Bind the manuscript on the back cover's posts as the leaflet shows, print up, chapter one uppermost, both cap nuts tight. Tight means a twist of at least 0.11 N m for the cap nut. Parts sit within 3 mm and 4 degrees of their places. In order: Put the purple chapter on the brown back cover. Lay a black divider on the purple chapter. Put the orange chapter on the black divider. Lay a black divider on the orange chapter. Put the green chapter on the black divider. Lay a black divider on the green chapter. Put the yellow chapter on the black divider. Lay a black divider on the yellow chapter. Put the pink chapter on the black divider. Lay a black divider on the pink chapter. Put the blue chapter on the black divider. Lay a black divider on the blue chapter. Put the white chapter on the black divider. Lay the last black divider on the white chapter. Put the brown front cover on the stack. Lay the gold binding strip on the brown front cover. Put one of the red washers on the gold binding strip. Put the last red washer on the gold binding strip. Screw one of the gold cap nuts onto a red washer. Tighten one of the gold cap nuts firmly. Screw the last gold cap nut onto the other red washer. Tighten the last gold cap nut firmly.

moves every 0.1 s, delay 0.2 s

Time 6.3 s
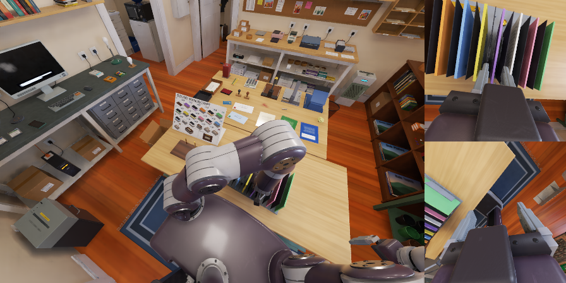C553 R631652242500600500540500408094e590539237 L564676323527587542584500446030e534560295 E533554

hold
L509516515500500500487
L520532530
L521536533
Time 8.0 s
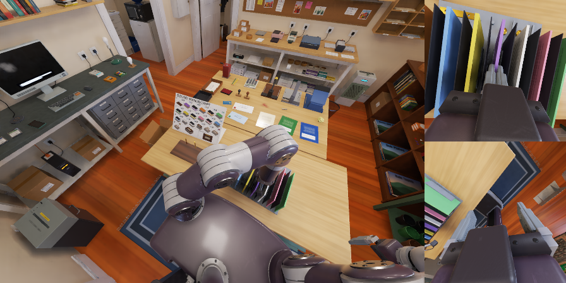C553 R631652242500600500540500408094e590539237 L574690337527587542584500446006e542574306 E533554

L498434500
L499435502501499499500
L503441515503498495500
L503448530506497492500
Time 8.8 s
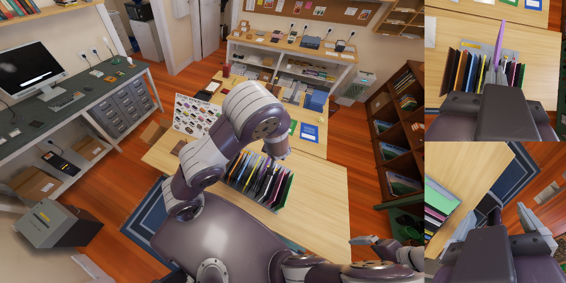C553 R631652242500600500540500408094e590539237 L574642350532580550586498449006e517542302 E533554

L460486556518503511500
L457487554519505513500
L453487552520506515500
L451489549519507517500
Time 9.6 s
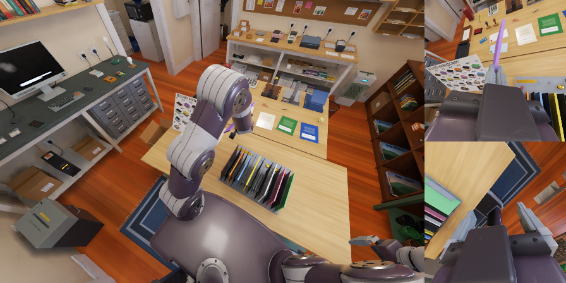C553 R631652242500600500540500408094e590539237 L541630394518555581571550450006e505542318 E533554

L459512515516522518500
L468517504513524514500
Re496498500 L476519494511526508500e462517531
L480520486510528504500
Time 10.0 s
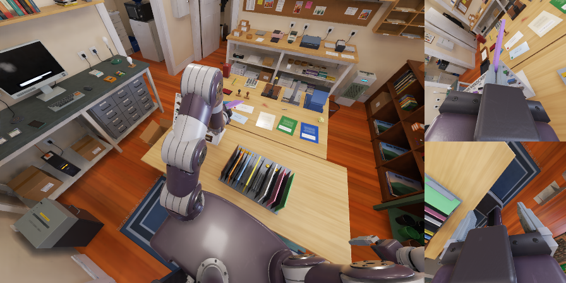C554 R631652242500600500540500408094e591539237 L518631409530537588533583454006e493548331 E533554

L482518478510529499500
L481515470511529494500
L477511462512529491500
L472508457512529489500
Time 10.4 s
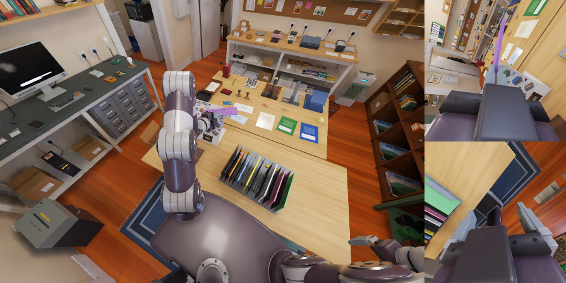C554 R631653242500600500540500408094e591540237 L510639403562527574508591460006e475559344 E533554

L463509455512526488500
L455514457511521489500
L449522472509511492500
L446530489506500496500
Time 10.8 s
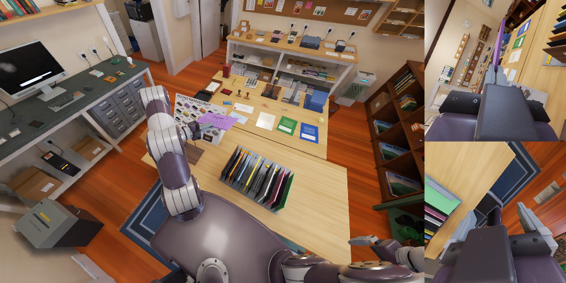C554 R631653242500600500540500408094e591540237 L497643386590505543508596474006e451575349 E533554

L446536501505493500500
L448539507504489502500
L450543507504488503500
L452547505504488504500
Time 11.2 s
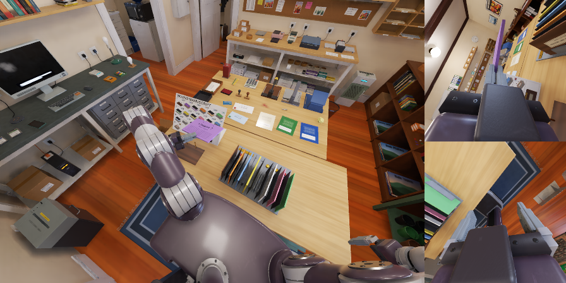C554 R631652242500600500540500408094e591540237 L477653379593494537513598483006e431594344 E533554

L458553504505489505500
L467556503505492506500
L483550504505495506500
L496542504505498506500
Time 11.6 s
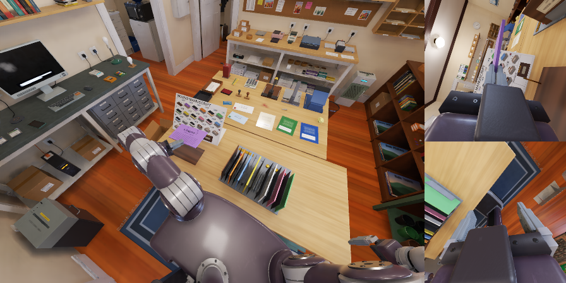C554 R631652242500600500540500408094e591540237 L453676382585496552509599493006e420615337 E533554

L502529504504500505500
L504516502
L503507501
hold
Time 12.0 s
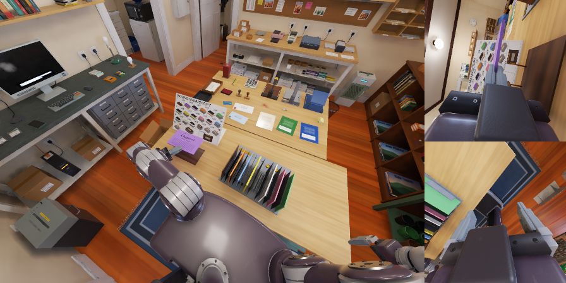C554 R631652242500600500540500408094e591540237 L449693383584499555501600500006e422633333 E533554

hold
hold
hold
hold
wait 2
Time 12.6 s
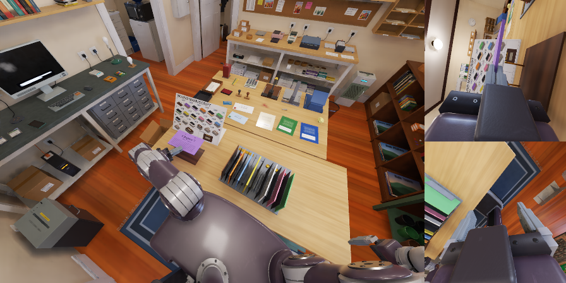C554 R631652242500600500540500408094e591540237 L449695384584500555500600499006e422634333 E533554

hold
L500501499
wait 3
L496511499501502500500
Re498498500 L493521499501503500500e502525494
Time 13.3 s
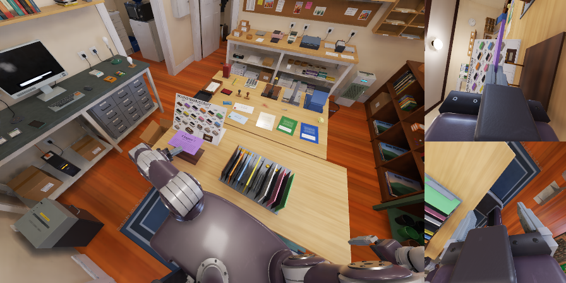C554 R631652242500600500540500408094e591540237 L449695383584500555500600499006e422634333 E533554

L495522499
L498517500
R501501499 L500513500
L501511499
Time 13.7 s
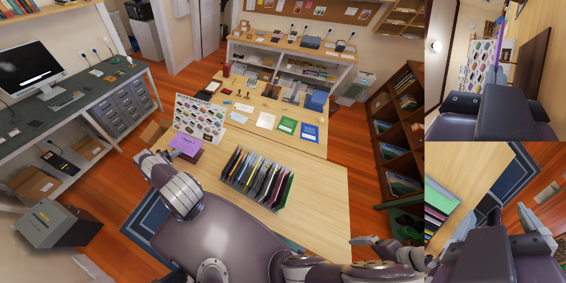C554 R631651242500600500540500408094e591539237 L447701383585500552500600500006e424643331 E533554

L501509499
hold
hold
hold
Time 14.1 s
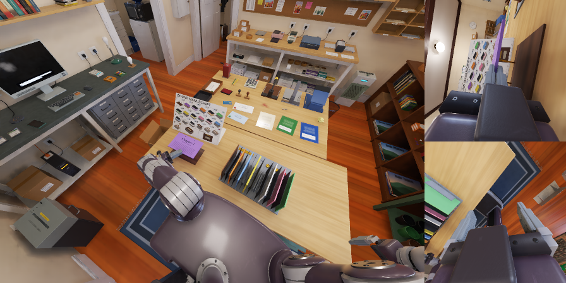C553 R631652242500600500540500408094e591539237 L447704383585498553501600503006e426650329 E533554

L501502500
L502501501
L501501502
L499502502
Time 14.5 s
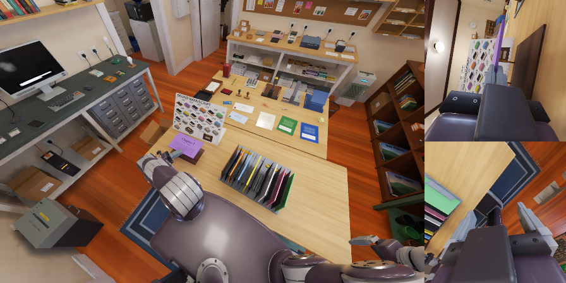C553 R631652242500600500540500408094e591539237 L447704384585498553501600502006e426649329 E533554

L498503501
L498503500
L498503499
L498503498
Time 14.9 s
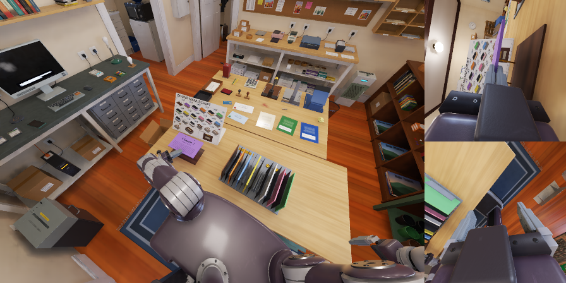C553 R631652242500600500540500408094e591539237 L447704384585499552501600502006e426649329 E533554

hold
L499503498
L499505498
L499506499
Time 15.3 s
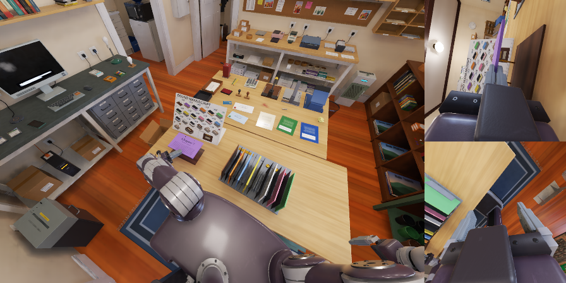C553 R631652242500600500540500408094e591539237 L447704383585499552501600502006e426649329 E533554

L500506499
hold
hold
hold
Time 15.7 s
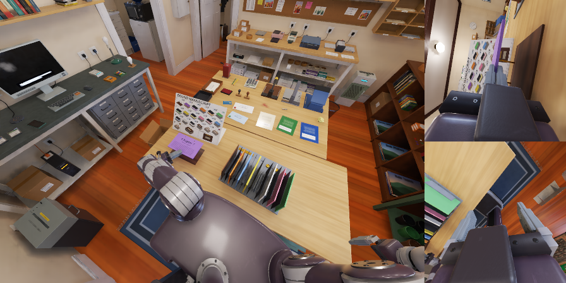C553 R631652242500600500540500408094e591539237 L447704383585498553501600503006e426650328 E533554

L500502499
L501500499
L502501499
L502502500
L502502501
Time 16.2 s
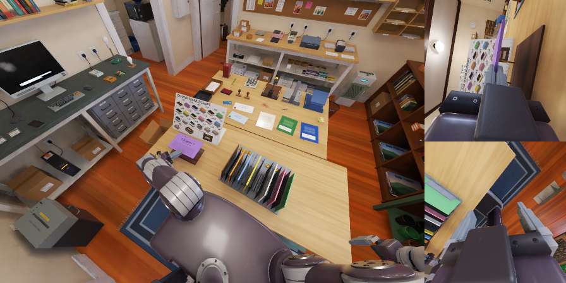C553 R631652242500600500540500408094e591539237 L447704383585498553501600502006e425648329 E533554

L502502502
hold
L501503502
L500505502
